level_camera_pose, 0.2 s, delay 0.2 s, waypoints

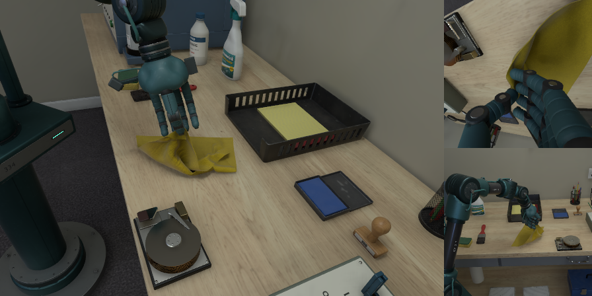R -61 363 524, 31 93 -21, -11 26 96, 0, tips 0 -9 144, 35 -3 145, 12 5 146, -12 4 148, -35 -1 145. Camera 483, 5 62 78, 100 -9 0
R485591381531593479489526596000t500500500i500500500m500500500r500500500l500500500

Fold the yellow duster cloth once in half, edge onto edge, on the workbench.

R484591383533591476483530594001t500508497i500500499m500496498r500494498
